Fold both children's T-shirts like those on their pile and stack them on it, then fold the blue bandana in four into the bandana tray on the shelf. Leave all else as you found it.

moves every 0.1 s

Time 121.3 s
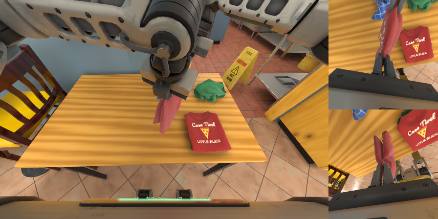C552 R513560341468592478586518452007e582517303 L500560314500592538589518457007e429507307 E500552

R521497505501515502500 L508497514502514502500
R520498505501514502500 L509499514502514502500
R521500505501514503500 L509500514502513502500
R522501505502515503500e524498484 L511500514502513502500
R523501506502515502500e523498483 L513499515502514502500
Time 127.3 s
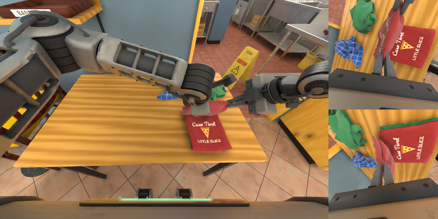C552 R561582321465584541495542410007e627528245 L531583321531585543511542410007e444522310 E500552

R500518480495499500500 L501518479495501500500
R501519480495499500500 L501518479495501500500
R502519480495499500500 L501519480495501500500
R502518480495499499500 L501519481495501500500
R501518481495499499500 L500519482495501500500
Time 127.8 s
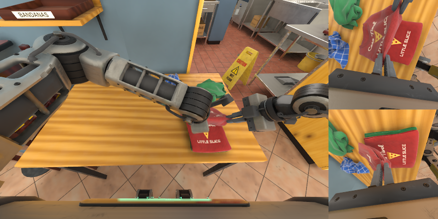C552 R562594311465588533497534406007e627529240 L532594310532588535509534406007e446529310 E500552

R501519482496500500500 L500519482496501500500
R500519483496500500500 L500518482496501500500
R500519483496500500500 L501517482496501500500
R500517485496499500500 L502518484496501500500
R500517485496499500500 L502519485496501500500
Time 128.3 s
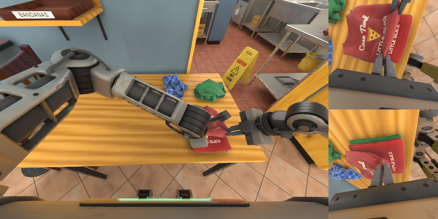C552 R562603302465590526499527404007e627529238 L532604301533590528508527404007e448536310 E500552

R501517486496499500500 L502518486497500500500
R500515487497500500500 L501516486497500500500
R501514487497500500500 L501514488497501500500
R500513488497500500500 L501514489497501500500
R500513490497500499500 L500514490497501500500
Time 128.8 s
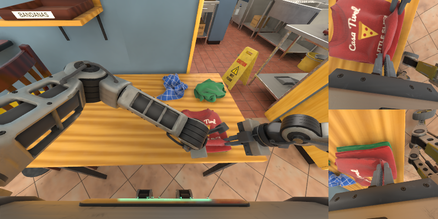C552 R562612295465591521499522402007e627530238 L533612294533592523507522403007e450543308 E500552

R500512492498499499500 L499512491
R500507495 L499507495499500499500
R500502498499500500500
L500501500499500500500
hold
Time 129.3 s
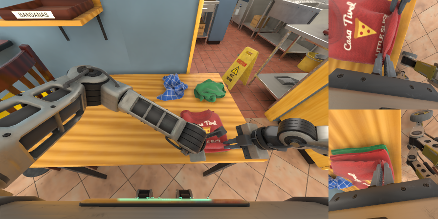C552 R562614293465592519500520402007e627530238 L533615293533592521507520402007e450545308 E500552

hold
R502500500 L501500499
R504500500 L503501499
R505501500 L504501500
R505501501 L504500500
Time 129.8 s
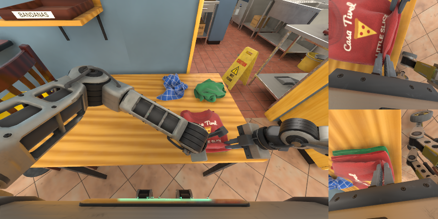C552 R564614293465592519500520402007e627530238 L534615293533592521507520402007e451546308 E500552

L503500500
R502500500500500500505 L503500500500500500505
hold
R501500500500500500504 L500500500500500500504
R500500499
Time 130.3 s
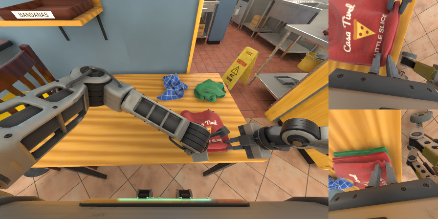C552 R564614293465592519500520402016e627530237 L534615292533592521507520402016e452546307 E500552

R499500498500500500508 L500500499500500500508
R499500498 L500500498
R500500498 L500499497
R501497497 L499497497
R502494496 L499494497
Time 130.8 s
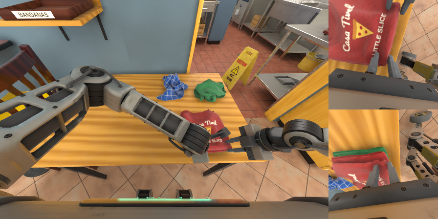C552 R564613292465592519500520402024e627529235 L534614291533592521507520402024e452546307 E500552

R503489496 L497489496
R504484495 L496485495
R505480494e498498477 L496481493
R505480495e498500478 L496481493e499487503
R503487496 L498487496
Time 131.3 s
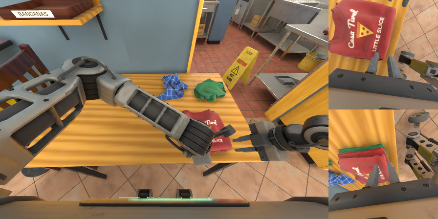C552 R567604289465592519500521402024e627528226 L532605288533592521507520402024e451541309 E500552

hold
hold
hold
R503497503501497499505 L496498500499500500505
R506493506502493498500 L492495500498500500500
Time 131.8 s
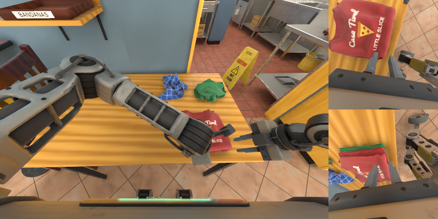C552 R568603290466592519503521402029e627528225 L531604288533592521507519402029e451540309 E500552

R507491508502491496500 L490492501498500500500
R508490508502490496503 L489492502497500500503
R509489510503489496500 L486492503497500500500
R509488511503488495504 L484492503497500500503
R508488513503487494500 L483491503497500500500
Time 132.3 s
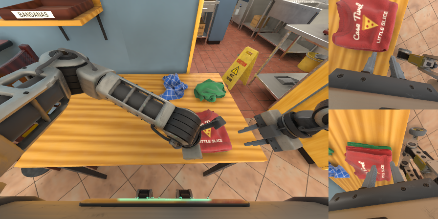C552 R572597295470594517525525406036e627528226 L524599289533593516507514401035e442537310 E500552

R509488515503486494504 L482491504496500500504
R509488516503486494500 L481491506496501500500
R509489517504485494504 L479490507496501499504
R509489519504484494500 L477490507496500500500
R509490519504484494504 L476492506495500500505
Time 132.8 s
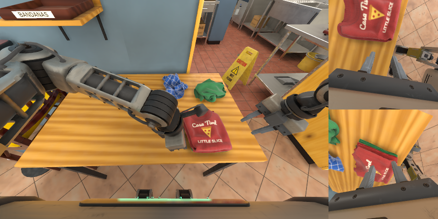C552 R577591304476596515553526419048e627528234 L513594292534594508506507400048e427533309 E500552

R508492520504484494500 L475492507495500500500
R507493521504484493500 L473492508496500500500
R505495522505485493500 L472492509497500500500e467491488
R504497523506485492500 L471493509497500500500e468492486
R504498523506485492500 L470494511e467494484
